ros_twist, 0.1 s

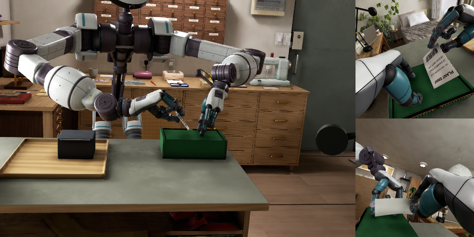R 827 87 1015, 16 83 -53, 41 43 80, 0, tips 22 46 152, 24 72 154, 9 56 79. L 786 197 952, -4 -34 -94, -98 18 -2, 31, tips 20 -22 153, 22 -93 155, 8 -55 93. Base. Camera 2190 -319 1361, -93 28 -24, 27 96 6

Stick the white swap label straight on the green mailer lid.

right_twist: {linear: {x: 0.000, y: 0.000, z: 0.000}, angular: {x: 0.00, y: 0.00, z: 0.00}}
right_gripper: {position: 0.000}
right_thumb: {thumb_x: 0.000, thumb_y: 0.000, thumb_z: 0.000}
right_index: {index_x: 0.000, index_y: 0.000, index_z: 0.000}
right_middle: {middle_x: 0.000, middle_y: 0.000, middle_z: 0.000}
left_twist: {linear: {x: 0.008, y: 0.092, z: 0.068}, angular: {x: -0.18, y: 0.02, z: 0.02}}
left_gripper: {position: 0.032}
left_thumb: {thumb_x: 0.000, thumb_y: 0.000, thumb_z: 0.000}
left_index: {index_x: 0.000, index_y: 0.000, index_z: 0.000}
left_middle: {middle_x: 0.000, middle_y: 0.000, middle_z: 0.000}
cmd_vel: {linear: {x: 0.000, y: 0.000}, angular: {z: 0.00}}
